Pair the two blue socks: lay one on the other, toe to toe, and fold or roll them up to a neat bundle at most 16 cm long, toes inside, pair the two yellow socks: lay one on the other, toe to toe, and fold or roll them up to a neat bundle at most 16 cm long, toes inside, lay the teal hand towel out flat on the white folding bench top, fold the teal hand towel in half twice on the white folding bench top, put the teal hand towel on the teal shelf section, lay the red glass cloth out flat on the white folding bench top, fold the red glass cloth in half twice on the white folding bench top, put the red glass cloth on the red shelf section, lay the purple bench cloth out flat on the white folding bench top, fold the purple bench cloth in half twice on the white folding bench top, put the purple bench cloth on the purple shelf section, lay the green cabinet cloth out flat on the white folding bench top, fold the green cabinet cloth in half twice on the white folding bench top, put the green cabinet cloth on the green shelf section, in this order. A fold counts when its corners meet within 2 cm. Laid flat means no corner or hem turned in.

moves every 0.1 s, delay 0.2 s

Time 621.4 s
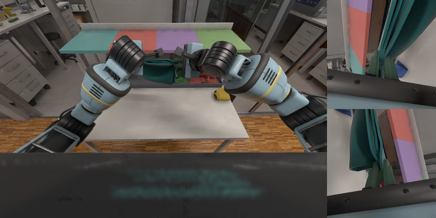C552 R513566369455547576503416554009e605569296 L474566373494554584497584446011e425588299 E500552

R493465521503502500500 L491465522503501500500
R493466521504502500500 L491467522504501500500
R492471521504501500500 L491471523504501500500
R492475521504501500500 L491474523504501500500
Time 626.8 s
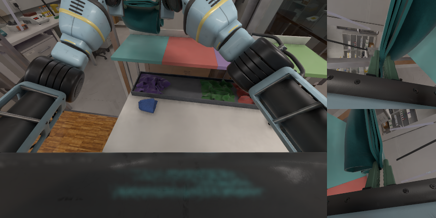C552 R494530421464528589506405532009e556539311 L456530428504533594495594467011e432549312 E500552

hold
hold
hold
hold
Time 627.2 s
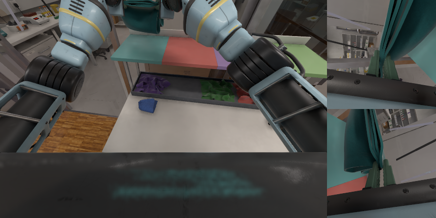C552 R494530421464528589506405532009e555539312 L456530428504533594494594467011e431549312 E500552

hold
hold
hold
hold
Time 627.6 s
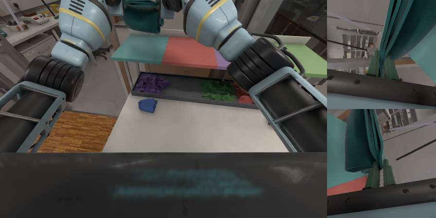C552 R494530421464528589506405532009e555539312 L456530428504533594494594467011e431549312 E500552

hold
hold
R500500501 L499500501
R500502505 L500502504
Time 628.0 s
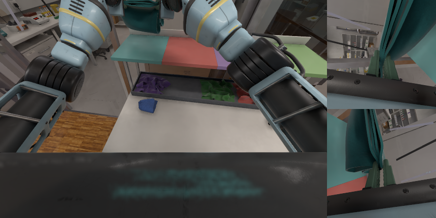C552 R494530421464528589506405532009e555539311 L456530428504533594494594467011e431549312 E500552

R501504510501500500500 L501504508501500500500
R502507515502500499500 L502508514502500499500
R503510518502500499500 L502510517503500499500
R502512516502501499500 L502512515
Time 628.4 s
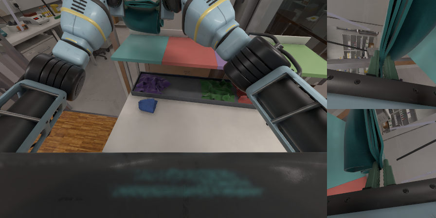C552 R494531424463527589506405532009e553538311 L456531431504533594494594468011e433547312 E500552

R501513511e464486489 L501512510502500500500
R501511505e482495494 L500513504
R500513500500500500500e507509503 L499513499500500500500
R500514497499500500500e525517508 L499514495498500500500
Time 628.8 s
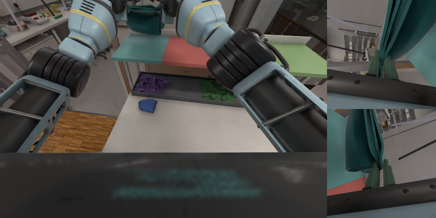C552 R495536429464526590505405530009e540534308 L457536436504530595495595470011e437544312 E500552

R500518494497500500500 L499516493498500500500
R499518491497500501500 L498518492498500500500
R498516489498500501500 L498515490498500500500
R498517487498500500500 L498515488498500500500
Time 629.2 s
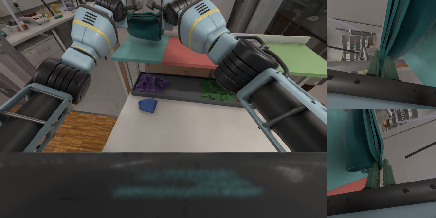C552 R495543428465529589505406533009e546539310 L457543434504533594494594467011e435550312 E500552

R498518486498500500500 L498517487498500500500
R498517486498500500500 L497517486498500500500
R498516486498499500500 L497516486498500500500
R498515486498499500500 L497515487498500500500
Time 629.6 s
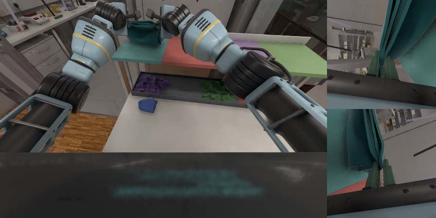C552 R494550422465531588506407535009e556546312 L456550429504536593494593464011e430560311 E500552

R499515486497500500500 L498515487498500500500
R499515487 L498516487497500500500
R498515488498500500500 L498514488
R498512490498500501500 L498511491498500500500
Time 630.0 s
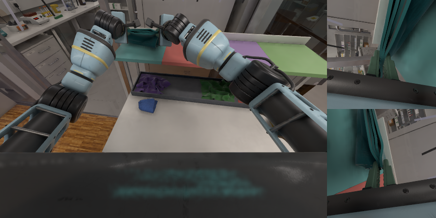C552 R493556416464534587506408538009e563552312 L455557423504539592493592462011e425568308 E500552

R499508493 L498508493
R500504496
hold
L500500500
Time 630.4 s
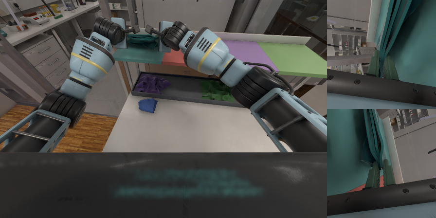C552 R492561413464535587507408540009e566556311 L454561419504541591493591460011e422573306 E500552

hold
hold
R500502498499500500500 L499502498
R500505495498500500500 L499505494499500501500
R500509491497500500500 L499509490498500501500
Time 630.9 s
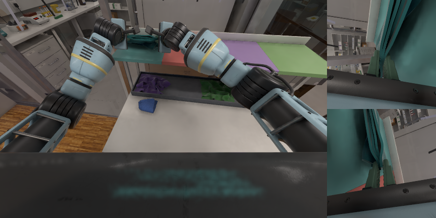C552 R492561412464535587507408540009e566556311 L454561419504541591493591460011e422573306 E500552

R499511488497500500500 L499512487497499501500
R499512488497500500500 L499513485496499501500
R499511488497500500500 L499511486
R499510489497500500500 L499510488497500500500
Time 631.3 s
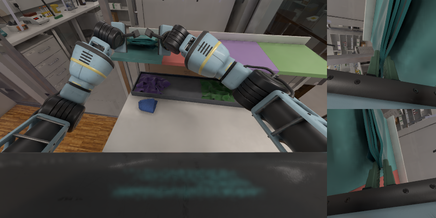C552 R492565409464537585507410543009e568558311 L454565415504543590492590458011e420577304 E500552

R499508490497500500500 L499509490497500500500
R498506491 L499507491497500500500
R498507492498500500500 L499507491
R499507492498500500500 L499506492498500500500
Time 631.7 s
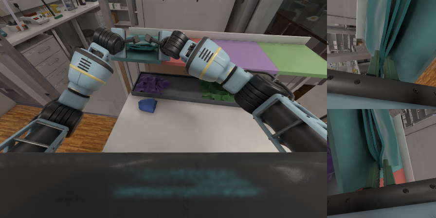C552 R492569404464541584507411546009e570561310 L454569409503546589492589454011e417580302 E500552

R499505492498500500500 L499505492
R499503492 L499502493
R498502492 L498502493499500500500
R498501493 L498502493
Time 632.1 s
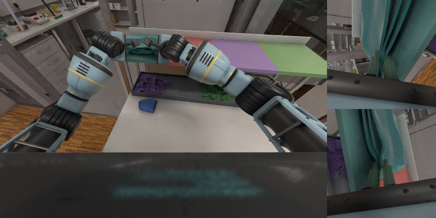C552 R491571401464542583508412548009e572563309 L453571406503548588492588453011e416583300 E500552

R499501493499500500500 L499502493
R499501494 L499502494
R499501496 L499501495
hold
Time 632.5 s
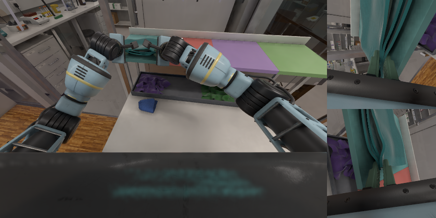C552 R490572398464542583508413548009e573564309 L453572403503548588492588452011e414584298 E500552

hold
hold
R500501500
hold
R501501500
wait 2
